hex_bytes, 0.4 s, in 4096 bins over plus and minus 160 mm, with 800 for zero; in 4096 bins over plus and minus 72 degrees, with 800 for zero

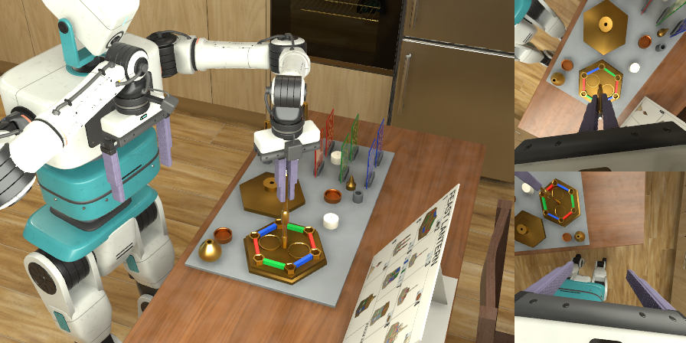R -237 829 1067, 0 100 0, -57 0 -82, 128. L 54 930 1134, 0 100 1, 94 0 35, 10. Base. Camera 1997, -1 61 79, 100 1 0

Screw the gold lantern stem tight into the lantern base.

800800800800800800000800800800800800808DED800800800
